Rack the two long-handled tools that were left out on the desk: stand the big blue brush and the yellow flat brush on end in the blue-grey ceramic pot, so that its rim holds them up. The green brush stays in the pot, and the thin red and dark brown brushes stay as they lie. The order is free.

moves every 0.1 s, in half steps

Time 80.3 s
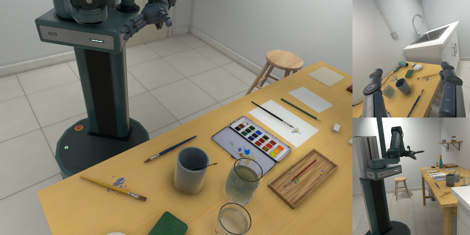C542 R488565405483507402409538518106t500437622i510562623m490562623e473509453

R497500500
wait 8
R499500499501500499500t500501500i500499500m500499500
R505508486511500494500t500509500i500491500m500491500
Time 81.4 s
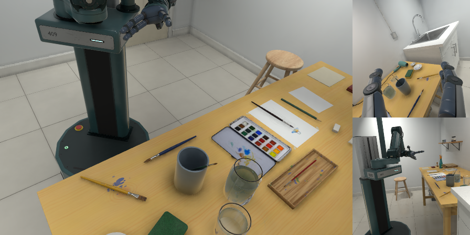C542 R489565405483507402409538518106t500437622i510562623m490562623e473509452

R513518471524502486500t500512500i500488500m500488500
R521536457537502480500t500511499i500489499m500489499
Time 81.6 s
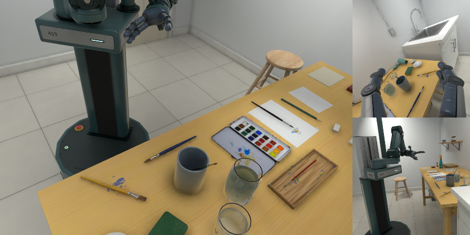C542 R490566403483513402410539521100t500442623i510557624m490557624e471508449

R529554445550504473500t500508499i500490499m500490499
R534572439557506468500t500506500i500489496m500489496
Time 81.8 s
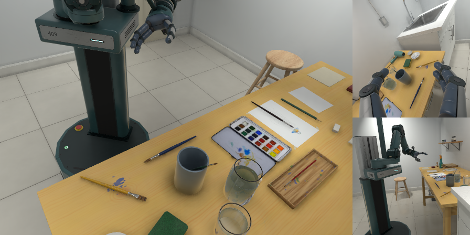C542 R493573396483534408416543531083t500450622i510548623m490548623e469507444

R537588436561508466500t500506500i500488492m500488492
R533598438561510469500t500506498i500486487m500486487
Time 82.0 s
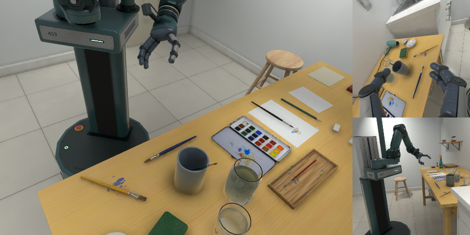C542 R498583390485555418422545544072t500453622i510539620m490539620e468508437

R529604439560510471500t500507495i500488489m500488489
R522606441557512474500t500508492i500490493m500490493
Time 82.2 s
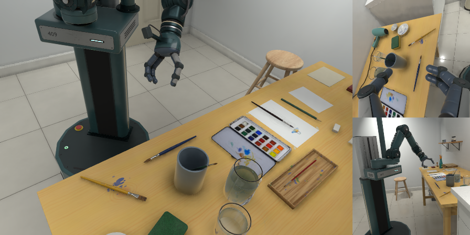C542 R501595384488573433429541557058t500458620i510530611m490530611e469510430

R515604443554512477500t500509489i500490498m500490498
R508590453546510480500t500511491i500495500m500495500
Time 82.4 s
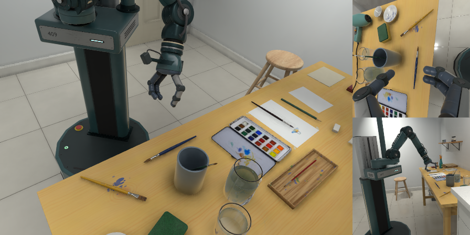C542 R503606378491586449435534568047t500464614i510525609m490525609e471515421

R504568463533508485500t500509494i500495500m500495500
R499538480517504491500t500507497i500495500m500495500
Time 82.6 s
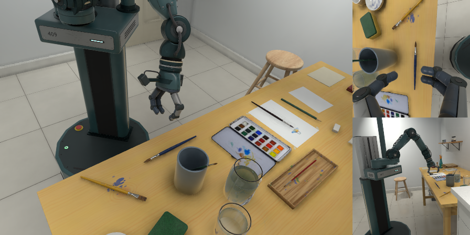C542 R504614373495592461439528574037t500471609i510522609m490522609e472519415

R498512496t500506499
R499500504501500499500t500508500
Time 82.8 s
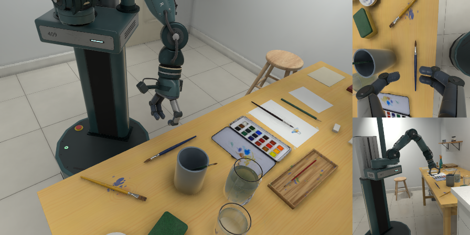C542 R504616372496593463440527575031t500474608i510519609m490519609e472520413

Rt500505499i500500499m500500499
Rt500507498i500497498m500497498
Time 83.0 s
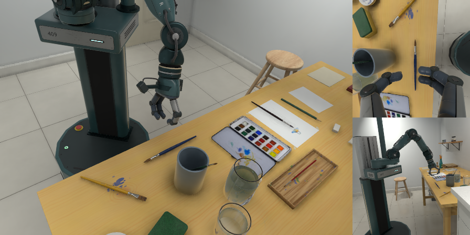C542 R504616373496593464440527575026t500478608i510518609m490518609e472520413

Rt500501500i500499500m500499500
Rt500501499i500497499m500497499
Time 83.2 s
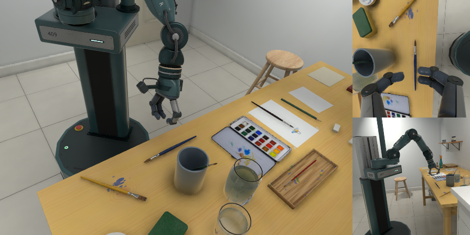C542 R504616373496593464440527575022t500481607i510518608m490518608e472520413

R496498504t500500501i500501501m500501501
R495498506
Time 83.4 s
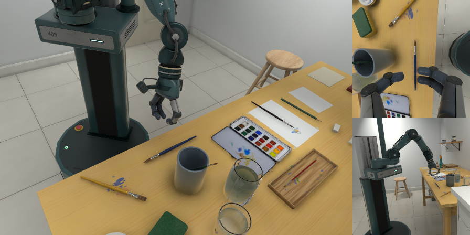C542 R504616373496593464440527575021t500481607i510517608m490517608e472520413

hold
hold
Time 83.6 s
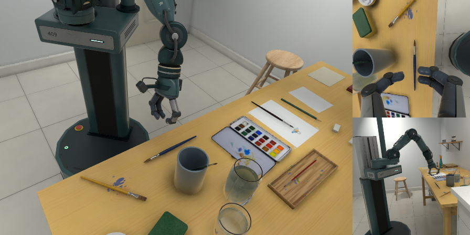C542 R504616373496593464440527575023t500481608i510518609m490518609e472520413

hold
R499502501
R499516501e503520500
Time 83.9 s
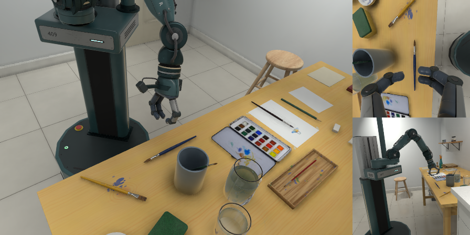C542 R504616373496593464440527575023t500481608i510518609m490518609e472520413

R497532503e503538500
R497544503e503548500
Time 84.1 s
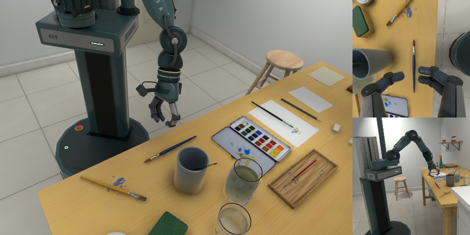C542 R504620373496593464440527575023t500481608i510518609m490518609e472524413

R499544501e504548498
R499538501e503544500
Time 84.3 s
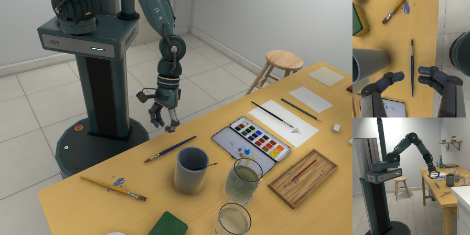C542 R504625373496593464440527575023t500481608i510518609m490518609e472529413

R497524503e501532501
hold
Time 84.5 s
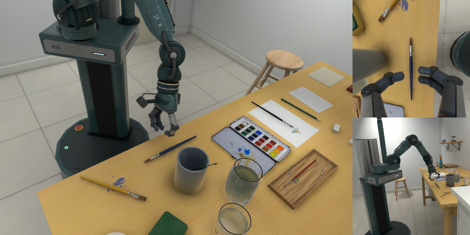C542 R504628373496593464440527575023t500481608i510518609m490518609e472532413

hold
hold
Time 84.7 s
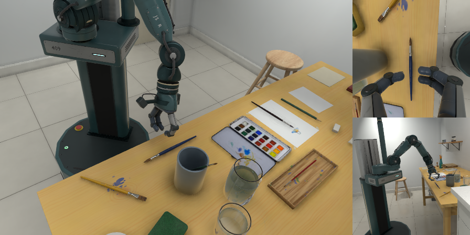C542 R503628373496593464440527575023t500481608i510518609m490518609e472532414

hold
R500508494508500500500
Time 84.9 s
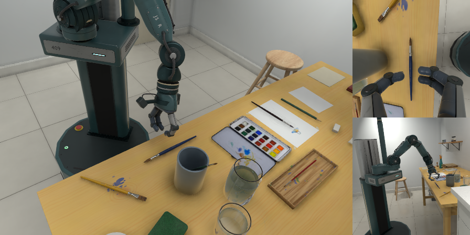C542 R503628373496593464440527575023t500481608i510518609m490518609e472532413

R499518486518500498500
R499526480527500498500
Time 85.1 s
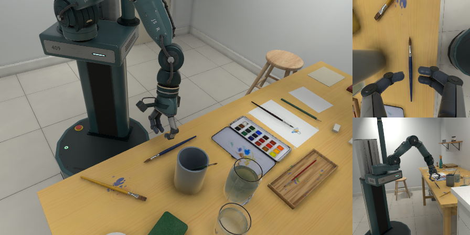C542 R504630372496595470440522577023t500481608i510518609m490518609e472534411

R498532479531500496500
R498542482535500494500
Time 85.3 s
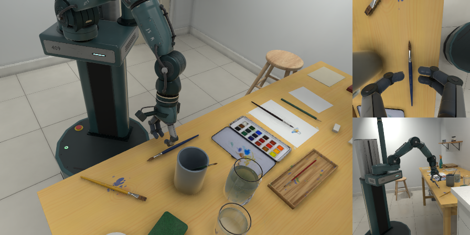C542 R504634370497598481440513579023t500481608i510518609m490518609e472538406

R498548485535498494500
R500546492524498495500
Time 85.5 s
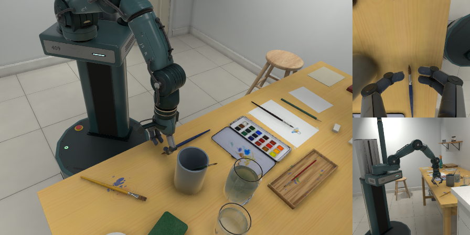C542 R504640368499600495440503580023t500481608i510518609m490518609e472544401

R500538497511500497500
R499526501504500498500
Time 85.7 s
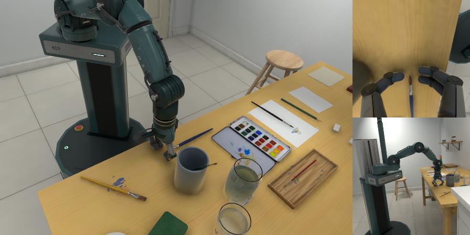C542 R504644367500600500440500580023t500481608i510518609m490518609e473549398

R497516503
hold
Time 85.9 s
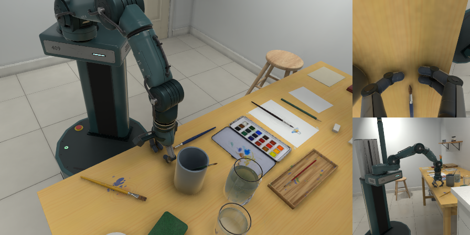C542 R504646367500600500440500580022t500481608i510518609m490518609e473550398

hold
hold
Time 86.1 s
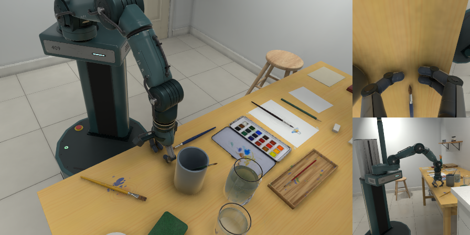C542 R504646367500600500440500580022t500481608i510518609m490518609e473550397

R500488503i500500501m500500501
R503472506t500500501
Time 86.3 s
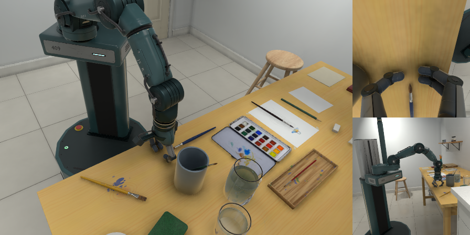C542 R504644367500600500440500580023t500481608i510518609m490518609e473550398

R513462512
R523466522
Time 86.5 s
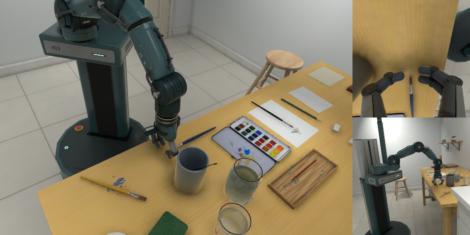C542 R506640369500600500440500580023t500481609i510518609m490518609e473547399

R535476530
R541488532
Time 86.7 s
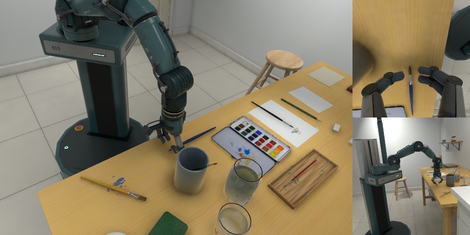C542 R510638372500600500440500580022t500481609i510518609m490518609e475546401

R544496532
R544504532
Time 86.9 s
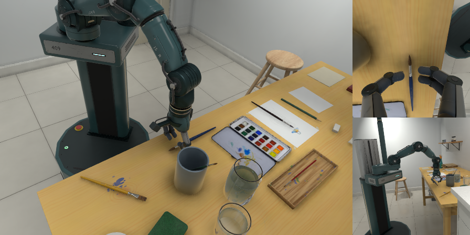C542 R514638374500600500440500580022t500481609i510518609m490518609e478546404

R539514531
R531522526
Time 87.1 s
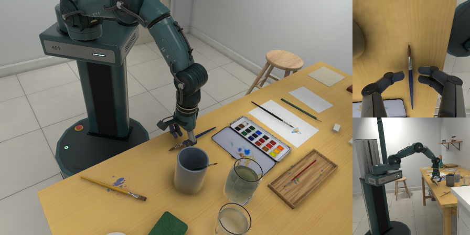C542 R519641378500600500440500580022t500481609i510518609m490518609e481548405

R520526516
R509526508
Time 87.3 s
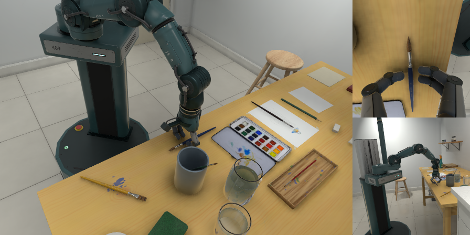C542 R521644380499600500440499580022t500481609i510518609m490518609e483551406

R500520503
R496514502499502499500
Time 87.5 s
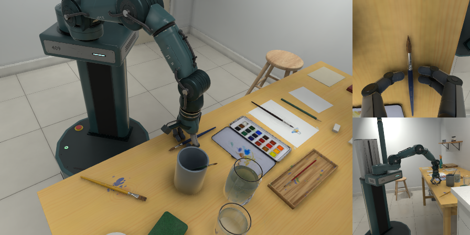C542 R521646380500600500440500580022t500481608i510518609m490518609e484553406

hold
R497506503
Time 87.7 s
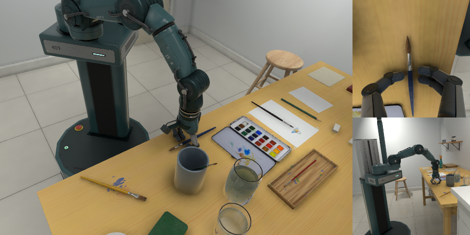C542 R521646380500600500441500581022t500481608i510517609m490517609e484553406

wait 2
R499502501t500505500i500496500m500495500
hold
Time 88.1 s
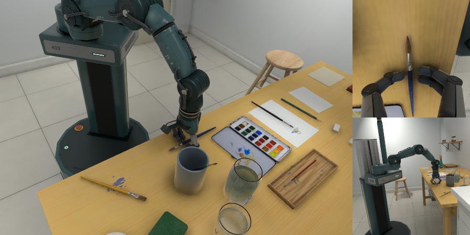C542 R521646380500600500441500581020t500482608i510517609m490517609e484553406

R499500501i500495500
R496498502t500503501i500496501m500496501
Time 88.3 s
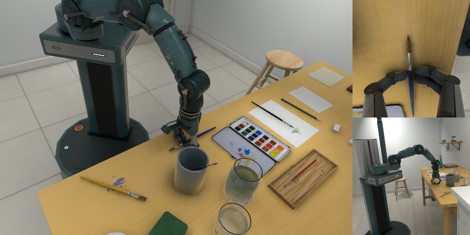C542 R522646380500600500441500581015t500485608i510514608m490514608e484553406

Ri500496501m500496501
Rt500503500i500495500m500495500
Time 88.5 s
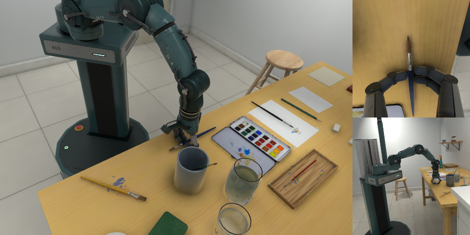C542 R521646380500600500441500581010t500487608i510512609m490511609e484553406

Rt500504500i500495500m500495500
R497498503t500504500i500495500m500495500
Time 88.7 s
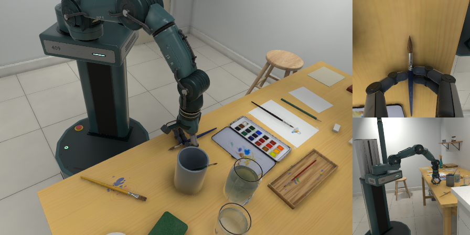C542 R521646380500600500441500581006t500488608i510509609m490509609e484552406

R497496503t500500499i500499500m500499500
R499496501t500501498i500499498m500498498
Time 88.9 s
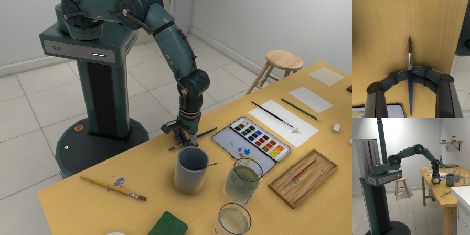C542 R521645380500600500441500581006t500488609i510508610m490508610e484552406

R499494501t500503497i500498498
Rt500504498i500497498m500497498
